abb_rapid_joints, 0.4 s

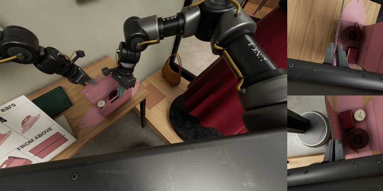R joints 100 4 -104 97 -53 22 60, 430 69 153, -26 33 -91, 78 62 0, 3. L joints 103 46 -107 118 -56 -5 109, 525 209 157, 26 -33 -91, -79 -62 0, 7. Torso joints 719. Base. Camera 120 -9 601, 53 -7 -84, -13 -99 0
T_ROB_R: MoveAbsJ [100.5,3.9,-104.3,96.7,-53.4,22.4,60.3], vmax, fine, tool0;
T_ROB_R: g_MoveTo 2.9;
T_ROB_L: MoveAbsJ [102.6,45.9,-106.7,118.2,-55.7,-4.6,109.5], vmax, fine, tool0;
T_ROB_L: g_MoveTo 7.5;
Set_torso [719.3];
Set_base [0.0,0.0,0.0];

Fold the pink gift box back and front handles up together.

T_ROB_R: MoveAbsJ [100.6,3.9,-104.2,96.8,-53.4,22.6,60.1], vmax, fine, tool0;
T_ROB_R: g_MoveTo 0.0;
T_ROB_L: MoveAbsJ [102.7,45.8,-106.6,118.3,-55.8,-4.6,109.7], vmax, fine, tool0;
T_ROB_L: g_MoveTo 4.5;
